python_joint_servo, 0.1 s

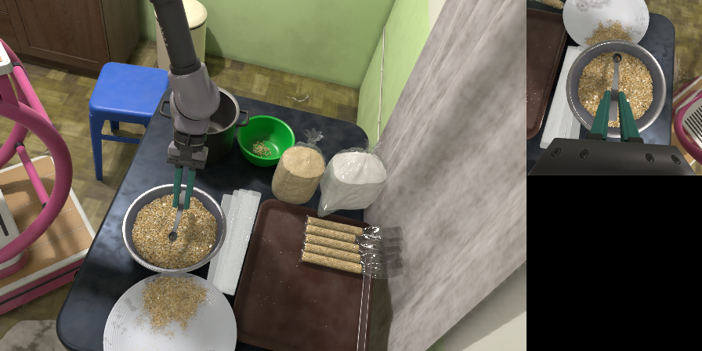R joints 31 60 -19 102 -43 27 -63, 530 -587 827, -33 -37 -87, -75 66 0, 14. Camera 249 -1116 1740, 43 44 -79, 82 -55 13
arm.servo_j([0.549, 1.041, -0.330, 1.788, -0.757, 0.475, -1.098])
arm.gripper.move(0.014)

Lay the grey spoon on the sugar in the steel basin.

arm.servo_j([0.499, 1.131, -0.396, 1.779, -0.769, 0.412, -1.010])
arm.gripper.move(0.000)
